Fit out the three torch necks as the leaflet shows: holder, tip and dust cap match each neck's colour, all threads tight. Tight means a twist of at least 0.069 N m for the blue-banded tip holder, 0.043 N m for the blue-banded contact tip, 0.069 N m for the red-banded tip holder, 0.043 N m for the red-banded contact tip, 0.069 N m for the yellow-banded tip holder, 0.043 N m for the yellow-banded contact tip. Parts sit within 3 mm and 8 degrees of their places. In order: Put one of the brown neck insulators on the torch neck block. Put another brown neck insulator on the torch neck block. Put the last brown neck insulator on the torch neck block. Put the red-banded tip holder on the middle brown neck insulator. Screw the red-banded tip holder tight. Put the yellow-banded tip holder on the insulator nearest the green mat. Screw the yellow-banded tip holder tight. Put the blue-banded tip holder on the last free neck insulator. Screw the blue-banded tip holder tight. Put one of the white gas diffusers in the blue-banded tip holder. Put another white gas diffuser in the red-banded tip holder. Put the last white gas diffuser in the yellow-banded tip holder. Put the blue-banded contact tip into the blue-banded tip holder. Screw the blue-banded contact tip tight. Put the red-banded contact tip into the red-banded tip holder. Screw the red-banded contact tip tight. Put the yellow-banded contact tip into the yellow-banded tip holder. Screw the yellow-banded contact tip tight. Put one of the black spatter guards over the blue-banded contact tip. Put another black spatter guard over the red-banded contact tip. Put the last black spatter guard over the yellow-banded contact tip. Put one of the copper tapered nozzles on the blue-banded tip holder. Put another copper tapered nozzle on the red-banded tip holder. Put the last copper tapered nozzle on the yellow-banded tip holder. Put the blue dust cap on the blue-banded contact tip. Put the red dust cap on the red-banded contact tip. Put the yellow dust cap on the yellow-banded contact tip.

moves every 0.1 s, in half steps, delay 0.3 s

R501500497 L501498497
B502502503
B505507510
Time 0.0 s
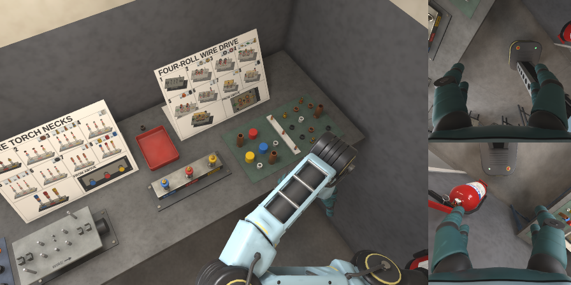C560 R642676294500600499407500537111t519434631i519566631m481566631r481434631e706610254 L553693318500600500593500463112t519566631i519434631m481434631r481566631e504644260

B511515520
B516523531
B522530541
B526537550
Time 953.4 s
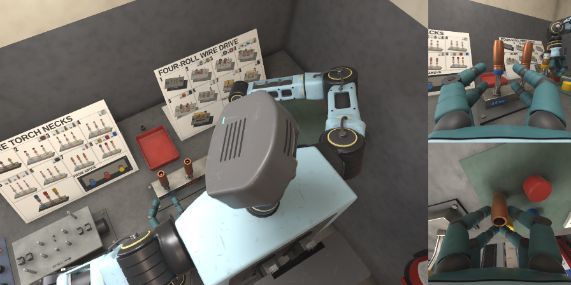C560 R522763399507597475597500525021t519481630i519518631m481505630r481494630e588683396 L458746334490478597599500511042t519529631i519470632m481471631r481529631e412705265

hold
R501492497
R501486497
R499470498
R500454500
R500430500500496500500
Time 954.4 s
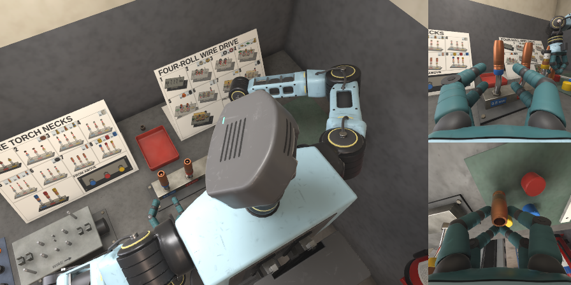C560 R522753399507597476597500526020t519481630i519518631m481505630r481494630e590679397 L458746334490478597599500511042t519529631i519470632m481471631r481529631e412705265

R498368495499486498500
R486372484499486498500
R473382468499486498500e471456513
R453406444499486498500
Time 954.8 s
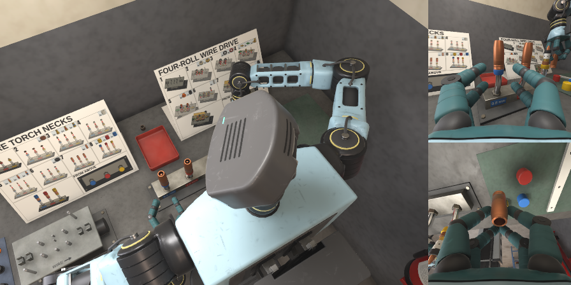C560 R522736399508597476595500532020t519481630i519518631m481505630r481494630e592673397 L458746334490478597599500511042t519529631i519470632m481471631r481529631e412705265

R437430421499486498500
R427452403498486501500
R423464399498486501500
R425472400498486501500
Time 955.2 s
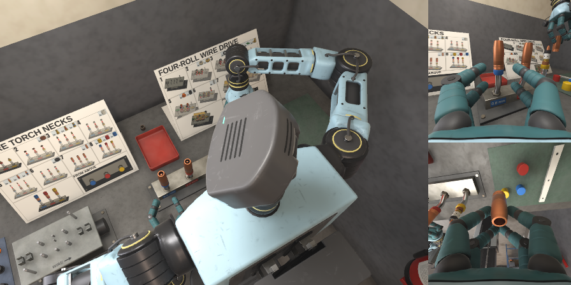C560 R515717392510597477592500540020t519481630i519518631m481505630r481494630e586667400 L458746334490478597599500511042t519529631i519470632m481471631r481529631e412705265

R431478408498488501500
R445494424498492501500
R460510443
R476522465
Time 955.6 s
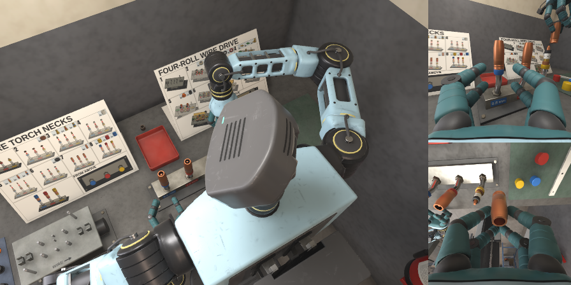C560 R504712378512597478588499547020t519481630i519518631m481505630r481494630e571666402 L458746334490478597599500511042t519529631i519470632m481471631r481529631e412705265

R489524481
R497518493
hold
hold
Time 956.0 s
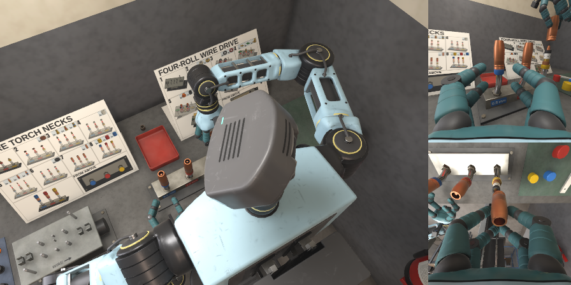C560 R498713369513597478587500549020t519481630i519518631m481505630r481494630e564667401 L458746334490478597599500511042t519529631i519470632m481471631r481529631e412705265

hold
hold
hold
hold
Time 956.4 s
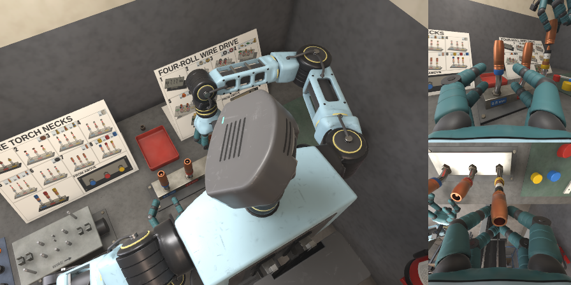C560 R497715369513597477587500549020t519481630i519518631m481505630r481494630e564667401 L458746334490478597599500511042t519529631i519470632m481471631r481529631e412705265

R504500498
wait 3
R502500499
R503506501
R503510501
R502514499
R502514499
R502514499
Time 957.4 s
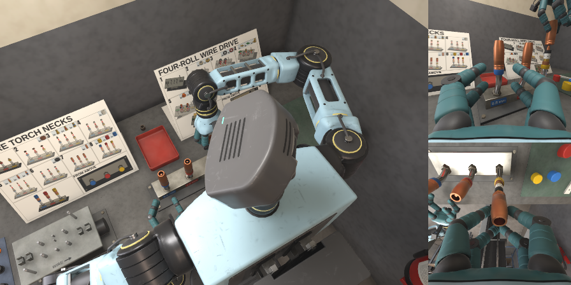C560 R497716369513597477587500549020t519481630i519518631m481505630r481494630e564668401 L458746334490478597599500511042t519529631i519470632m481471631r481529631e412705265

R502512499
hold
hold
hold
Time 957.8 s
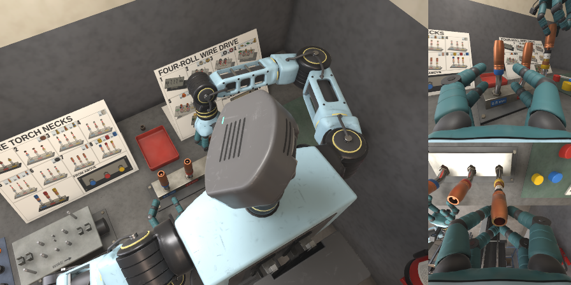C560 R497719369513597477587500549020t519481630i519518631m481505630r481494630e564669401 L458746334490478597599500511042t519529631i519470632m481471631r481529631e412705265

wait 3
R501500497
hold
R501502497
R504502498
R504502498
R504502498
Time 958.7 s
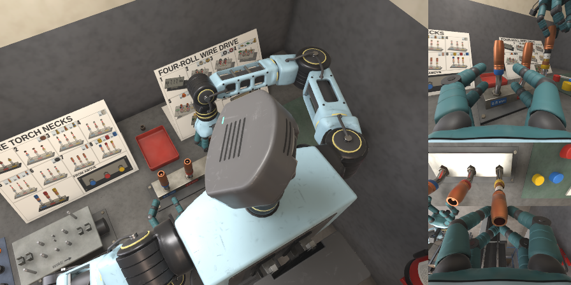C560 R497719369513597477587500549020t519481630i519518631m481505630r481494630e564669401 L458746334490478597599500511042t519529631i519470632m481471631r481529631e412705265

R504504498
hold
R502504499
R502504499
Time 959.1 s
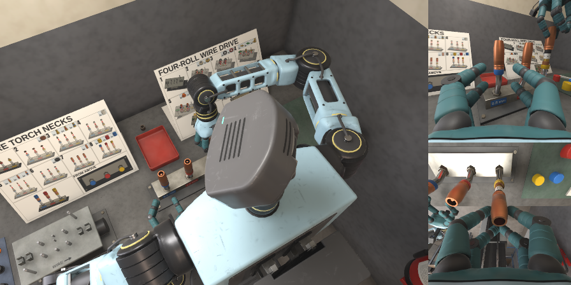C560 R497720369513597477587500549020t519481630i519518631m481505630r481494630e564670401 L458746334490478597599500511042t519529631i519470632m481471631r481529631e412705265

R502504499
R502504499
R502504499
R502506499
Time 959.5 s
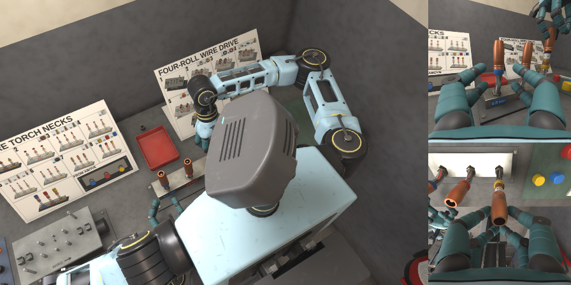C560 R497721369513597477587500549020t519481630i519518631m481505630r481494630e564670401 L458746334490478597599500511042t519529631i519470632m481471631r481529631e412705265

R501506497
R501506497
R503506497
R504508498
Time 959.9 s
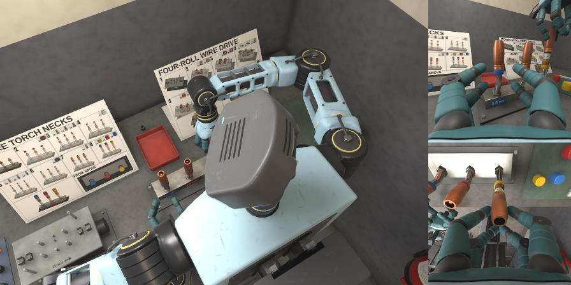C560 R497722369513597477587500549020t519481630i519518631m481505630r481494630e564670401 L458746334490478597599500511042t519529631i519470632m481471631r481529631e412705265

R504508498
R502508499
R500506500
R500506500
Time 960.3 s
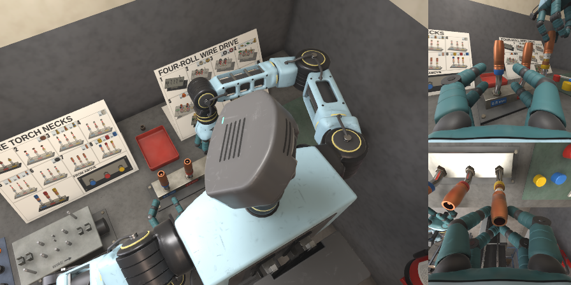C560 R497723369513597477587500549020t519481630i519518631m481505630r481494630e564671401 L458746334490478597599500511042t519529631i519470632m481471631r481529631e412705265

R502506499
R504508498
R504508498
R504508498
